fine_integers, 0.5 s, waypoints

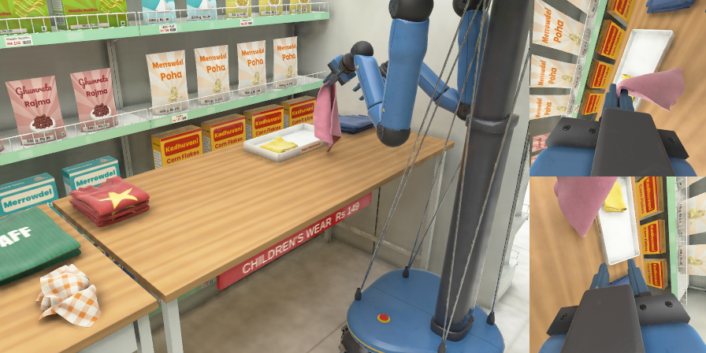R 450 -157 1043, 66 29 -69, 73 -2 68, 36. L 477 28 1114, 77 -24 -59, -63 -15 -77, 7. Base. Camera -518 1423 1454, 64 -66 -40, -72 -69 -1
44963,-15663,104251,17711,19407,10191,3600,47714,2849,111421,-17811,17309,-11310,721,0,0,0

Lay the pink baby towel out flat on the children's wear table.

44282,-15252,102256,17285,19800,11248,3600,47882,4322,112749,-17491,18174,-9296,716,-4,-18,-2
